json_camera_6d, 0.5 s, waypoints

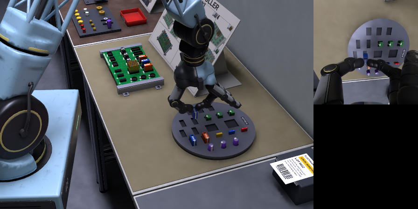R 114 15 1323, 6 77 63, 97 -19 14, 6, tips 0 -16 158, 30 117 163, 0 13 160, -30 124 158. Camera 919, 0 -79 -62
{"arm": {"position": [0.114, 0.015, 1.323], "rotation": [-0.230, -0.606, 0.762, 0.971, -0.193, 0.140], "gripper": 0.006, "thumb": [0.000, -0.016, 0.158], "index": [0.030, 0.117, 0.163], "middle": [0.000, 0.013, 0.160], "ring": [-0.030, 0.124, 0.158]}}

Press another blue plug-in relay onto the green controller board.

{"arm": {"position": [0.073, -0.062, 1.386], "rotation": [0.308, -0.588, 0.748, 0.950, 0.149, -0.274], "gripper": 0.000, "thumb": [0.000, -0.013, 0.156], "index": [0.030, 0.122, 0.159], "middle": [0.000, 0.008, 0.157], "ring": [-0.030, 0.126, 0.155]}}
